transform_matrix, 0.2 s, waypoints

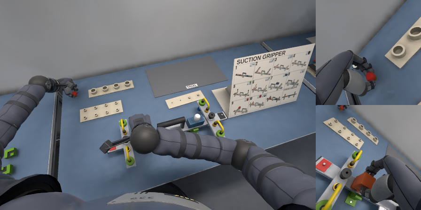R 340 110 133, 0 0 -100, 92 39 0, 28, tips 16 24 124, 24 68 125, 7 68 125, -10 43 56, -22 42 51. L 574 521 33, 0 0 -100, -99 -13 0, 15, tips 15 -30 124, 24 -60 126, 6 -60 125, -10 -42 56, -22 -42 51. Base. Head 6 57. Camera 120 7 691, 54 6 -84, 10 -99 0
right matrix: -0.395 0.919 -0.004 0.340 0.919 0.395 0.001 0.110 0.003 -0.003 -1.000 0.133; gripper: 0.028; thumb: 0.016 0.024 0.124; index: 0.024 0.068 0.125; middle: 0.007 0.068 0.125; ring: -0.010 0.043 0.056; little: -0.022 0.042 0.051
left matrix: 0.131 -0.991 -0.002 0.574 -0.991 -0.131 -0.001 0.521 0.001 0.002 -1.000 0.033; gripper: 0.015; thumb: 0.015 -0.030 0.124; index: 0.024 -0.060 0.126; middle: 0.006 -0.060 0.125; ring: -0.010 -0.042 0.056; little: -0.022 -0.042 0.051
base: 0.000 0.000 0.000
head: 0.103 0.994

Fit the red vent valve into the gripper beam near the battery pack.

right matrix: -0.396 0.918 -0.004 0.346 0.918 0.396 0.002 0.107 0.004 -0.003 -1.000 0.127; gripper: 0.014; thumb: 0.017 0.049 0.116; index: 0.022 0.053 0.121; middle: 0.006 0.055 0.120; ring: -0.010 0.042 0.056; little: -0.021 0.041 0.052
left matrix: 0.124 -0.992 -0.001 0.574 -0.992 -0.124 0.000 0.520 0.000 0.001 -1.000 0.032; gripper: 0.001; thumb: 0.017 -0.048 0.118; index: 0.022 -0.050 0.122; middle: 0.006 -0.052 0.122; ring: -0.009 -0.041 0.057; little: -0.021 -0.041 0.051
head: 0.102 0.993
